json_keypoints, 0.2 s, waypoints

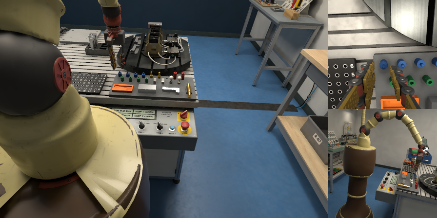R 688 -123 987, 0 1 -100, -23 -97 -1, 30. Base. Camera -251 -154 1505, 72 -18 -67, -21 -98 4
{"arm": {"points": [687.6, -123.9, 1107.2, 693.7, -98.8, 987.4, 682.3, -147.7, 987.1]}, "base": [0.0, 0.0, 0.000]}

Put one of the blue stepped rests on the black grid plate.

{"arm": {"points": [689.0, -127.7, 1089.2, 695.1, -103.1, 969.3, 683.2, -152.0, 969.2]}, "base": [-0.1, -0.4, 0.000]}
